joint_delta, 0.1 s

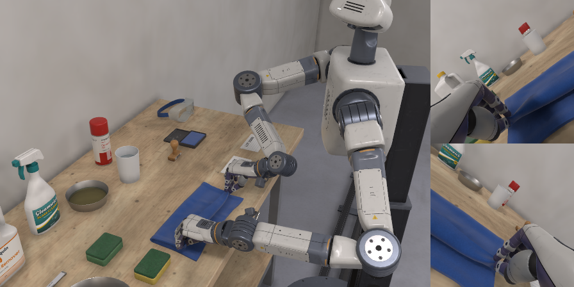R joints 78 -14 -118 99 -143 115 -41, 422 94 941, 35 -14 -93, 86 -33 38, 0, tips 15 40 124, 22 52 126, 2 47 125, -13 47 121, -27 49 109. L joints -16 56 1 109 71 -20 -19, 518 361 942, 46 -18 -87, -81 31 -50, 0, tips 15 -40 124, 22 -53 126, 1 -50 126, -13 -47 122, -27 -49 109. Torso joints 783. Base. Camera 303 1339 1849, 11 -85 -51, -99 -13 0

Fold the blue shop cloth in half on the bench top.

R503492495501510501510500t505536480i497476488m503491495r500500500l500500500 L481508509505512511492500t506464480i496525488m503511494r500499500l500500500 B500500500
